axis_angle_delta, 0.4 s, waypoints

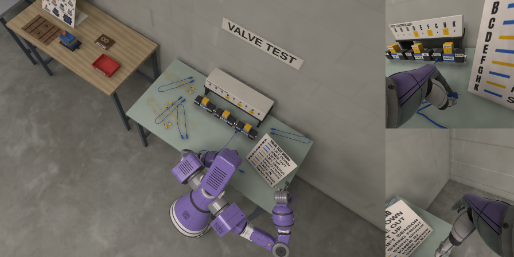R 418 -279 383, 27 46 -84, 39 -85 -34, 71, tips 16 -12 123, 15 105 124, 6 44 75, -10 40 66. L 451 107 75, 32 -31 -90, -70 -72 0, 3, tips 16 -33 125, 16 -58 126, 7 -45 62, -10 -43 56. Base. Camera -297 -197 2198, 27 30 -91, 78 -63 2

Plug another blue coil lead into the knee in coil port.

right position: 0.0 0.0 0.0; rotation: -0.20 -0.09 0.98 0.5; gripper: 7.0; thumb: 0.0 0.0 0.0; index: 0.0 0.1 0.0; middle: 0.0 0.0 0.0; ring: -0.1 0.0 0.1
left position: 0.3 1.7 2.9; gripper: 0.0; thumb: 0.1 -1.1 -0.3; index: 0.2 1.1 -0.4; middle: 0.0 0.0 0.0; ring: 0.0 0.0 0.0
base: 0.0 0.0 0.0
